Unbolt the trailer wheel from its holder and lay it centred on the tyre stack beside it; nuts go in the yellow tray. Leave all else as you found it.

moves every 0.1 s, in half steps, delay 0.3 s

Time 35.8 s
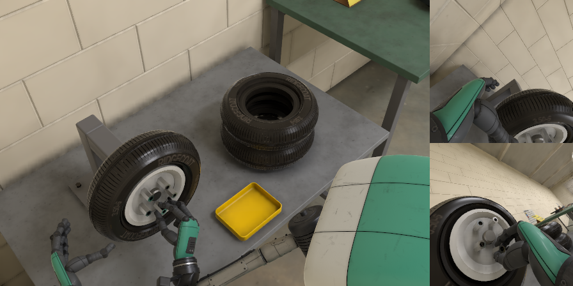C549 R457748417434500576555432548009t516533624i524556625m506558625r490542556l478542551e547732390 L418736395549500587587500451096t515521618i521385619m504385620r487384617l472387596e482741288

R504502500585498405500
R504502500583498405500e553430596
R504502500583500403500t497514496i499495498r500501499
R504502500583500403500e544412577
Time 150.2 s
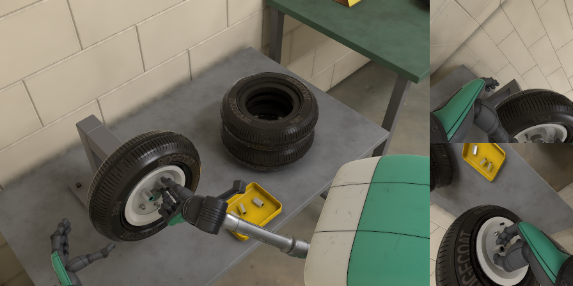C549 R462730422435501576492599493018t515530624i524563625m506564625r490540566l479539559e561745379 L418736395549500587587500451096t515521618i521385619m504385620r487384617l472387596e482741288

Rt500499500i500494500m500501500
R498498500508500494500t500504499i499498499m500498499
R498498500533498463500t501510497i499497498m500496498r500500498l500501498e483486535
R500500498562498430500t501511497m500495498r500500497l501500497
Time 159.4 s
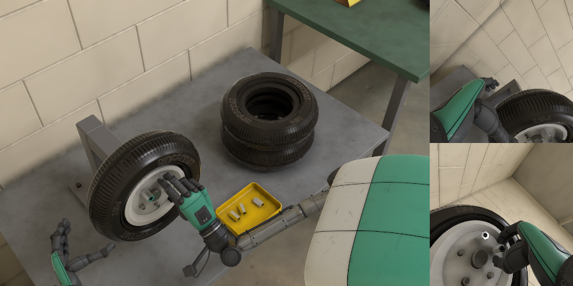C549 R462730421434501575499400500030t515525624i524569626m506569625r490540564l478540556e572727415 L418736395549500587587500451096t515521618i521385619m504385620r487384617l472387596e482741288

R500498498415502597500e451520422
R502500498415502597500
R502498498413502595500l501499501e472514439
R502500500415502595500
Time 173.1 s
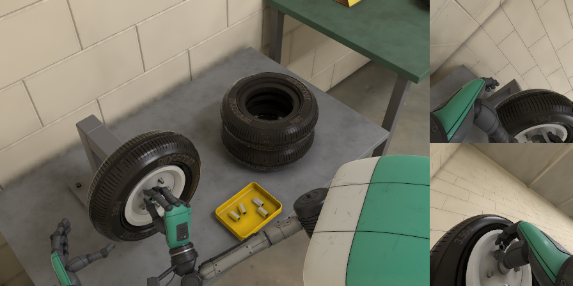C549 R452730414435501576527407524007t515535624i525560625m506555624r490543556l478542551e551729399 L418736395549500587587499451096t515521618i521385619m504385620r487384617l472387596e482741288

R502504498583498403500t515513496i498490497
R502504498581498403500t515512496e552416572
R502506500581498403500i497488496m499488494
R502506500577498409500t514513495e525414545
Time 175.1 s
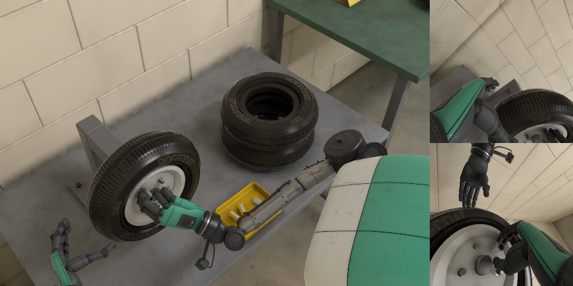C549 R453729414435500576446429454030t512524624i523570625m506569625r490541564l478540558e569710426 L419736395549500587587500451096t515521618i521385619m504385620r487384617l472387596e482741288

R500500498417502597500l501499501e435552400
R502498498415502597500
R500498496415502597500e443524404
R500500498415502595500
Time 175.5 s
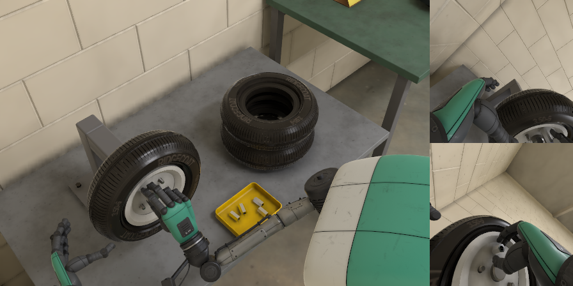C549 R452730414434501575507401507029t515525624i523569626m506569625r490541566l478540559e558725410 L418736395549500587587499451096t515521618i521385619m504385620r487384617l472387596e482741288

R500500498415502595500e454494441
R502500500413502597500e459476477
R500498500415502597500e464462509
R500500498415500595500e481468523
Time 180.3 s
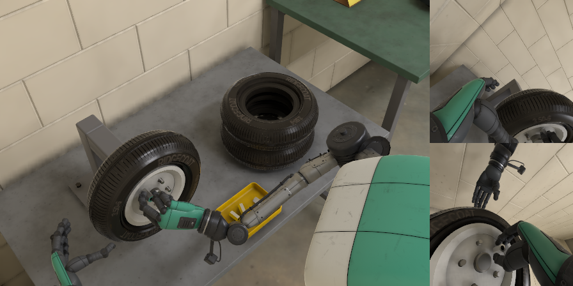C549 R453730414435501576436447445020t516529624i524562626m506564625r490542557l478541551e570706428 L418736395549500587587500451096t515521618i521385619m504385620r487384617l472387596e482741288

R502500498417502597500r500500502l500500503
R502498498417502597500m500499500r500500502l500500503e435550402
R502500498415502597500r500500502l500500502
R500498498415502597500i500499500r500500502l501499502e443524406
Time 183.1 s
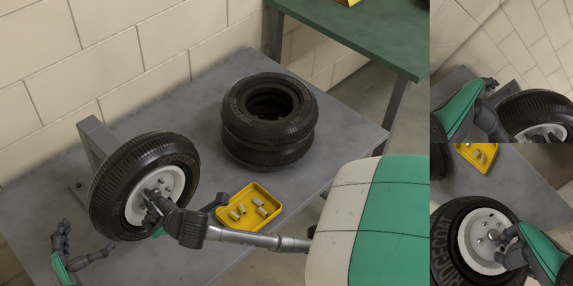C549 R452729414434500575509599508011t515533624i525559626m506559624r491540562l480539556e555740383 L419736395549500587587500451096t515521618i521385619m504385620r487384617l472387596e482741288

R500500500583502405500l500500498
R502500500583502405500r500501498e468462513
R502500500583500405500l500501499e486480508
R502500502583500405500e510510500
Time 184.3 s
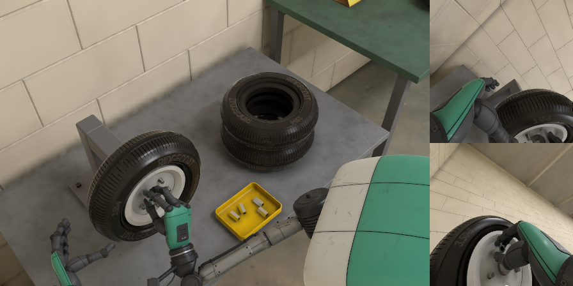C549 R452730413435501576528407525010t515533624i525558626m507559625r490542556l478542551e550729399 L418736395549500587587499451096t515521618i521385619m504385620r487384617l472387596e482741288

R502500500583498405500
R502500500583498405500e552416574
R502500500581498403500
R502500500575498410500t501511497i498493498m500496499e525412545
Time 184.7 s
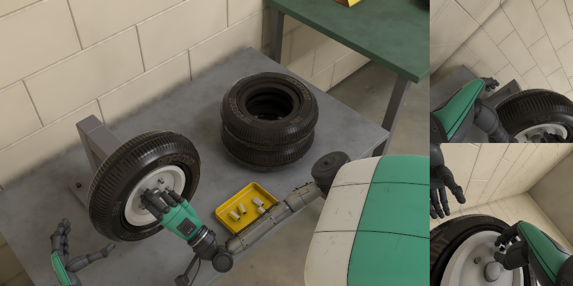C549 R452730413435500576463412469010t515534624i525558626m507559625r490543556l478542551e562720417 L418736395549500587587500451096t515521618i521385619m504385620r487384617l472387596e482741288

R502500498550498440500t500504499i499498499m500499499
R502500498523498473500t500499500i500501500m500501500
R502500498506498490500t500499500i500501500
R502500498496498500500t500498500i500502500m500502500
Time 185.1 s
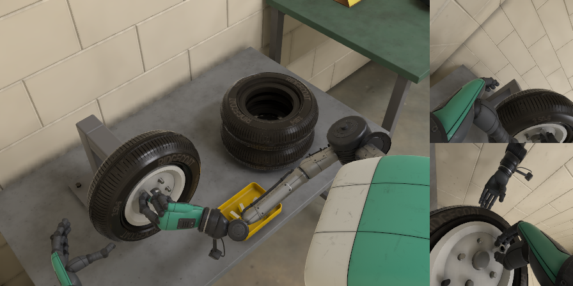C549 R453730413435499576426477437010t515534624i525558626m507560625r490543556l478542551e570703429 L418736394549500587587500451096t515521618i521385619m504385620r487384617l472387596e482741288

R500498500467500535500t500498500i500502500m500502500
R498498500436502572500t500495500i499506499m500506500r500499501l500499501e489574468
R500500500421500593500t500493500i499510499m500507500r500499502
R500498498417500597500t500495500i499508499r500498506l500499504e456584439
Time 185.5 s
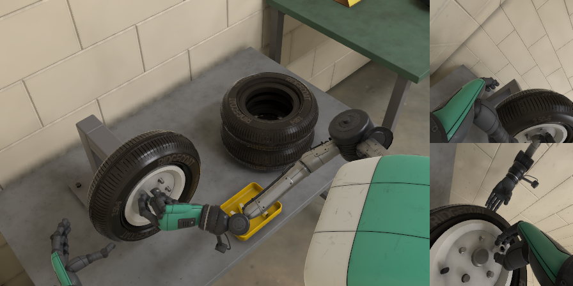C549 R453730413434500576426482436015t515531624i525560627m506562625r490543556l478542551e571699431 L418736395549500587587500451096t515521618i521385619m504385620r487384617l472387596e482741288

R500498496417500597500i499504500m500502500r500499504l501497505
R500496496417500599500l501498506e437572414
R500498498417502599500i500499500r500498503
R500496498417502599500r500498503l500501503e435550400
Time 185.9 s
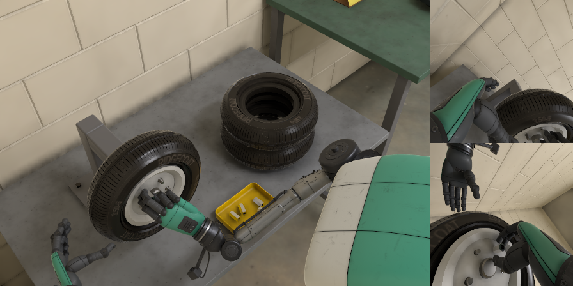C549 R453730414435501576459416466029t515525624i524570625m506569625r490541560l478541553e567715423 L418736395549500587587499451096t515521618i521385619m504385620r487384617l472387596e482741288

R502498498415502597500r500499503l500500502
R502498498415502597500e445526406
R502498498415502597500r500501501
R500498500415502597500r500501501e454496439
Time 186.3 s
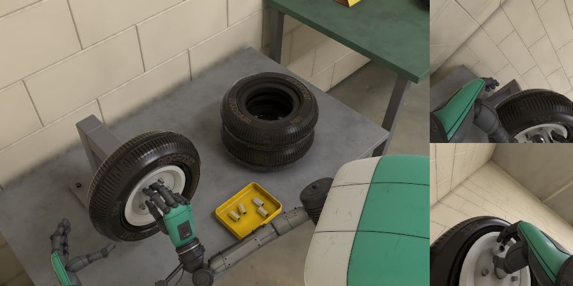C549 R452730413434500575524405521029t515525624i524569626m506569625r490539564l478539559e555728405 L418736395549500587587499451096t515521618i521385619m504385620r487384617l472387596e482741288

R502500500413502595500r500501501e457474477
R500498500415502595500e464460511
R500498500415502593500r500500501e481468523
R500498500415500593500e504496514
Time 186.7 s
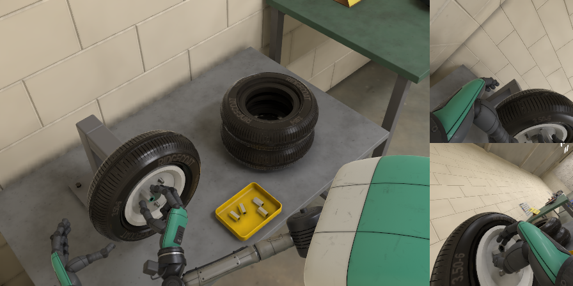C549 R453730413434499575571466562029t515525624i524569625m506569625r490540565l478539559e545731389 L418736394549500587587500451096t515521618i521385619m504385620r487384617l472387596e482741288

R500498498415500593500
R502498498417500595500t500503500i500497500m500498500
R502498500417500595500t500505500i500495500m500496500
R502498502417500595500i500495500m500496500
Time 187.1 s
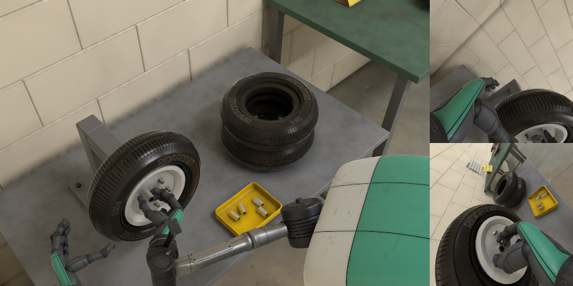C549 R452730413434500575564552556029t515525624i524569625m506569625r490540566l478539559e541726391 L418736395549500587587499451096t515521618i521385619m504385620r487384617l472387596e482741288

R500500502417500593500t500505500i500494500m500496500e563554466
R500500502423500587500t500504500i500494500m500496500
R502498502452500558500t500504500i500494500m500496500
Rt501500500i500494500m500496500
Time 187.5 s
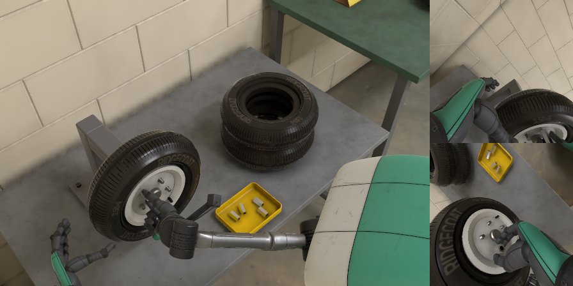C549 R452730413435500576510599508020t515529624i524564626m506565625r490540566l478539559e551736386 L418736395549500587587499451096t515521618i521385619m504385620r487384617l472387596e482741288

R500498498498500504500t500499500m500500501
Rt501504499i499497499m500498499r500500499
Rt501510498i498496498m500496498r500500497l501501498
Rt500507498i499497498m500497498
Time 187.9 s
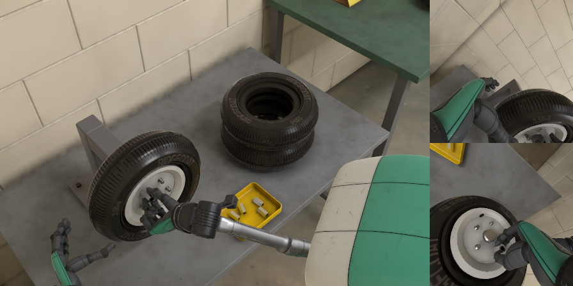C549 R453729414435500576477595480013t515532625i524558626m507562626r490540566l478539559e560743380 L418736395549500587587500451096t515521618i521385619m504385620r487384617l472387596e482741288

Rt500506498i499496498r500500497l501501497
R500500498t500507498i499494498m499496498r500500497
R500500496m499495498r500500497l500500498
Rt501508498r500500497l500500498
Rt501509497r500500497l500500498
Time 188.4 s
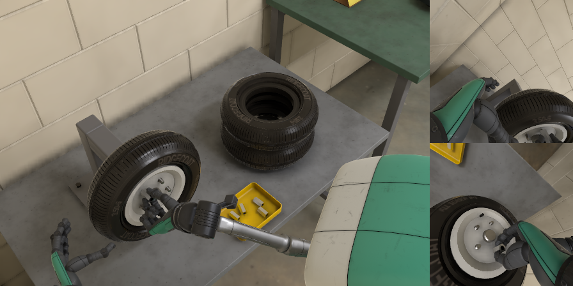C549 R453729414435500576476595480011t515534624i524558626m507562625r490540563l479540557e559743380 L418736395549500587587500451096t515521618i521385619m504385620r487384617l472387596e482741288

Rt501510497l500501498
Rt501512496i498493497m500495498r500501498l500501498
R500500496517498479500l500501498
R500500494548498444500t501513496i498492497m500494498r500501498l500501498e459472527
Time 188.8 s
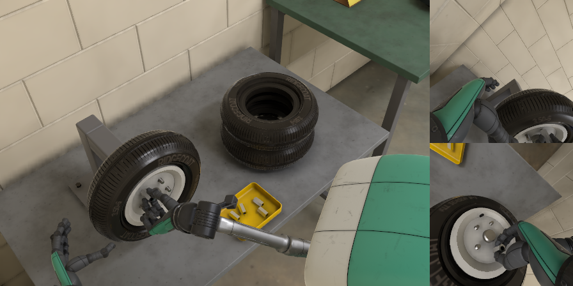C549 R453729414435500576476595480010t515534624i524558626m506561625r490540559l479540554e560743380 L418736395549500587587499451096t515521618i521385619m504385620r487384617l472387596e482741288

R500500494573500418500t500513496r499501499
R500500494583500405500r499501499e435444540
R500500494583500403500e439442536
R502500496583500403500e445440532
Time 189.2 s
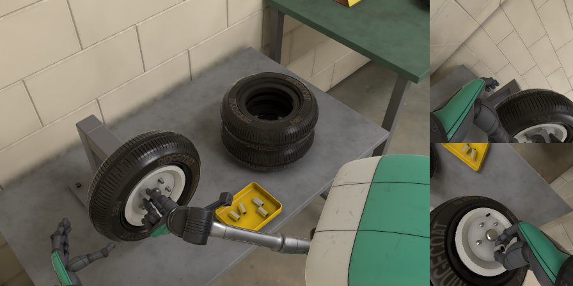C549 R453729413434500575500600500010t517534624i524558625m506560625r490541557l478541552e556741383 L419736395549500587587500451096t515521618i521385619m504385620r487384617l472387596e482741288

R502500496583502405500t498513495r500502499
R502500496583502405500e461450517
R502502496583502405500
R502500498585500403500e492488508
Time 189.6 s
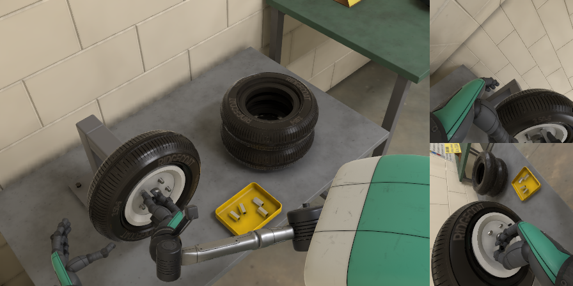C549 R453729413434500575558563551009t517534624i524558625m506560625r490542556l478542551e544730390 L418736395549500587587499451096t515521618i521385619m504385620r487384617l472387596e482741288

R504500498583500403500e520520499
R504500498583500405500t498512496e542540505
R504502498585500405500e559544518
R504502498585500405500t499513496i499494498
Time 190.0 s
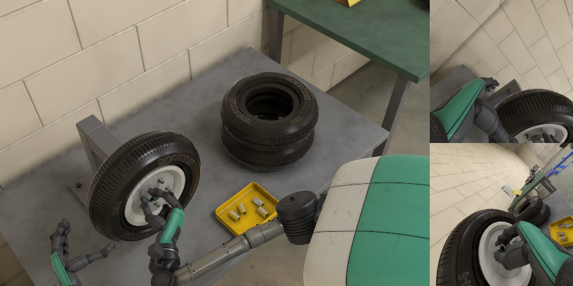C549 R452729413434500575574480565009t516535624i524558625m506560625r490543556l478542551e539723393 L418736395549500587587499451096t515521618i521385619m504385620r487384617l472387596e482741288

R504500498585500407500
R504500498585500407500
R504500498585498405500e561456596
R504500498585498405500
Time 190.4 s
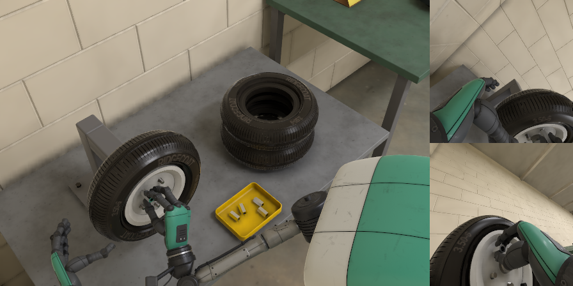C549 R452730413435501576535412532009t515534624i524557625m506560625r490543556l478542551e549729397 L418736395549500587587499451096t515521618i521385619m504385620r487384617l472387596e482741288

R504500498585498405500e561428590
R504498498585498405500
R504498498585498403500e548412568
R504498498585498403500
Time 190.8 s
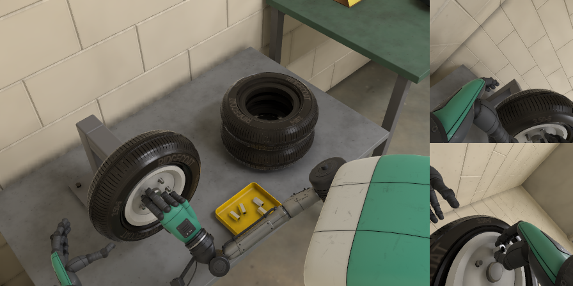C549 R452730413435501576471407476009t515534624i524557625m506560625r490543556l478542551e561722415 L418736395549500587587499451096t515521618i521385619m504385620r487384617l472387596e482741288

R504498496568496424500t499507498i500497499m500497499
R504498496537496459500t500499500i500499500m500499500
R502498496512498486500i500501500m500501500
R502498498504500494500t500499500i500502500m500502500
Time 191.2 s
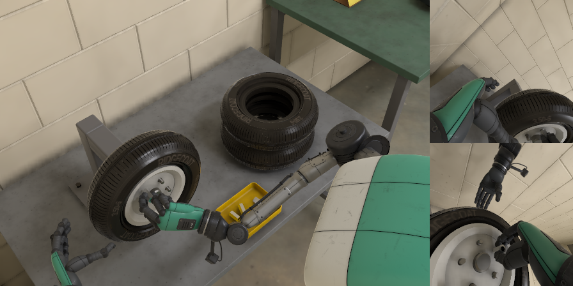C549 R453730413436500576427470438009t515534624i524557625m506560625r490543556l478542551e570705428 L418736395549500587587500451096t515521618i521385619m504385620r487384617l472387596e482741288

R502498500485500517500t500499500i500503500m500503500e498512496
R500496500452500554500t500498500i500503500m500503500
R498500500427500584500t500493500i500510500m500507500r500498504l501498502e481580461
R500500500417502595500m500505500r500499503l501497503
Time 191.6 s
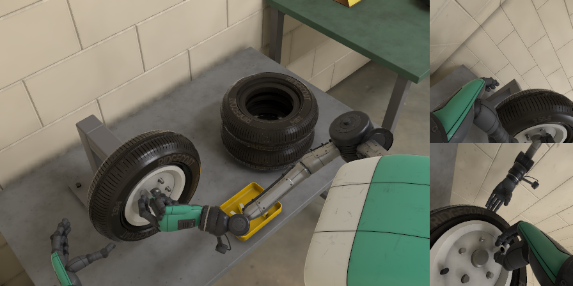C549 R453730413435500576425485435013t515532624i524558625m506562625r490543556l478542551e571700431 L418736395549500587587500451096t515521618i521385619m504385620r487384617l472387596e482741288

R500498498417500599500m500504500r500498507l500498505e450584430
R502500498417502599500r500500504
R500498498417502599500r500500504l500500503e437568408
R502500498417502597500r500500502
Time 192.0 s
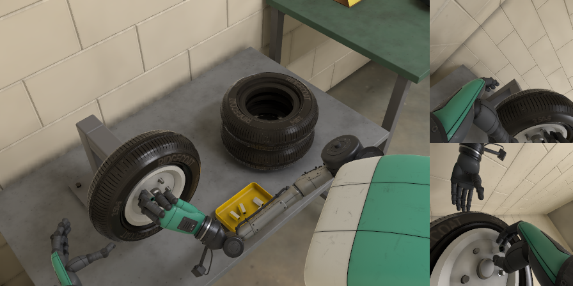C549 R453730413435502576452422460027t515525624i524568625m506568625r490542559l479539554e568713424 L418736395549500587587500451096t515521618i521385619m504385620r487384617l472387596e482741288

R502498498417502597500r500500502l501500502e437542402
R502500498415502595500
R500498498415502597500r500500501l501500502e447518410
R502502500415502595500r500499501l500500501e452502428
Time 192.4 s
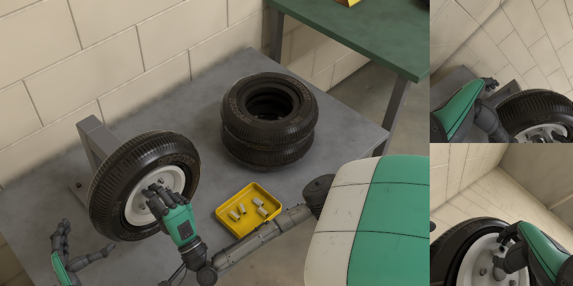C549 R453729413434500575516402514029t515524624i524569625m506569625r490541564l478539557e556727407 L418736395549500587587499451096t515521618i521385619m504385620r487384617l472387596e482741288

R502500500415502595500l500500501e453480464
R502498500415502595500r500499501e460464495
R502498500415502595500e471462519
R500500500415502593500e491480520
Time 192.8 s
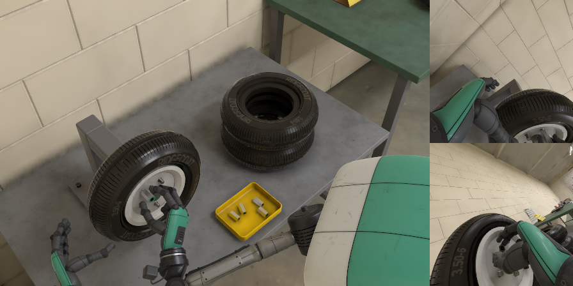C549 R453730413434500575567455559029t515524624i524569625m506569625r490541565l479539559e546731390 L418736395549500587587500451096t515521618i521385619m504385620r487384617l472387596e482741288

R500500498415500593500
R500500496415500593500
R502498500417500593500t500505500i500495500m500495500
R502498502417500593500
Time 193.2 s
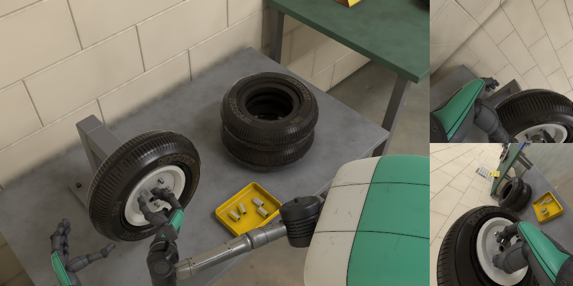C549 R453730413434500575568542560029t515524624i524569625m506569625r490540566l479539560e541725391 L418736395549500587587499451096t515521618i521385619m504385620r487384617l472387596e482741288

R502498502417500595500t500505500i500495500m500495500e561554472
R500500502417500595500t500504500i500495500m500495500
R500498502436500574500t500504500i500495500m500495500
R502498500467500539500t500504500i500495500m500495500
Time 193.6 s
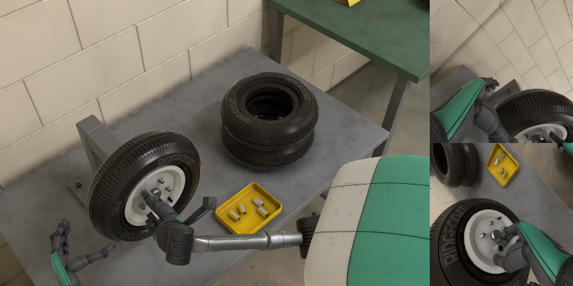C549 R453729412434501576519597516021t515528624i524565625m506565625r490540566l479539560e549735387 L418736395549500587587500451096t515521618i521385619m504385620r487384617l472387596e482741288

Rt500505500i499495500m500495500
Rt500501500i499498500m500499500
Rt501506498i499496498m500498498r500500499l500500499
R500500500519500479500t501512496i499494497m500496497r500500497l501500497
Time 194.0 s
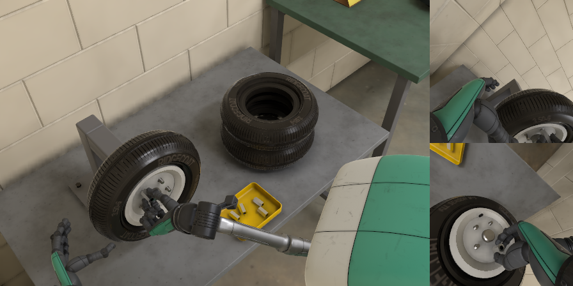C549 R453729413435500576476595479013t515532625i525561626m506560626r490540566l479539560e559743381 L419736395549500587587500451096t515521618i521385619m504385620r487384617l472387596e482741288

R498502500548500444500t502514495i498492497m500494497
R500502500573500418500t501511496i498493498m500496498r500500497l501501497e439454532
R500500500581500407500t501513496i498492498m500496499r500500497l501500497
R502500500583500403500t500514496i499491497l500500498e441444536
